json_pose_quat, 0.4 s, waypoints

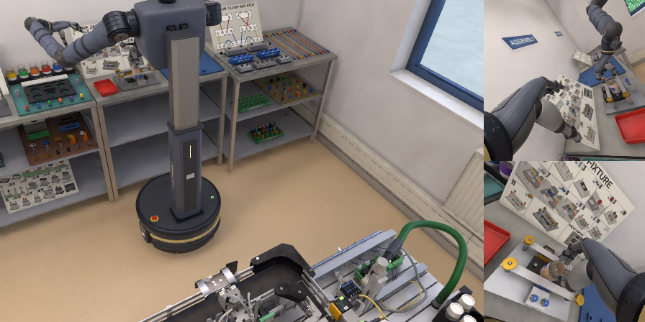R 507 33 121, 0 0 -100, 100 0 0, 29, tips 14 24 124, 23 69 125, 6 68 125, -10 43 55, -22 42 51. L 581 330 293, 15 -48 -86, -25 83 -50, 96, tips 15 12 123, 21 -106 124, 4 -106 125, -13 -107 122, -28 -104 102. Base. Camera -1593 668 1247, 62 -44 -65, -52 -85 8
{"right": {"position": [0.507, 0.033, 0.121], "rotation": [0.001, -0.706, -0.708, -0.001], "gripper": 0.029, "thumb": [0.014, 0.024, 0.124], "index": [0.023, 0.069, 0.125], "middle": [0.006, 0.068, 0.125], "ring": [-0.010, 0.043, 0.055], "little": [-0.022, 0.042, 0.051]}, "left": {"position": [0.581, 0.330, 0.293], "rotation": [0.039, -0.143, 0.955, -0.258], "gripper": 0.096, "thumb": [0.015, 0.012, 0.123], "index": [0.021, -0.106, 0.124], "middle": [0.004, -0.106, 0.125], "ring": [-0.013, -0.107, 0.122], "little": [-0.028, -0.104, 0.102]}, "base": [0.000, 0.000, 0.000]}

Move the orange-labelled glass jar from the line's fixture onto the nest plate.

{"right": {"position": [0.507, 0.032, 0.115], "gripper": 0.015, "thumb": [0.016, 0.044, 0.119], "index": [0.022, 0.058, 0.122], "middle": [0.006, 0.060, 0.122], "ring": [-0.011, 0.044, 0.055], "little": [-0.021, 0.041, 0.051]}}
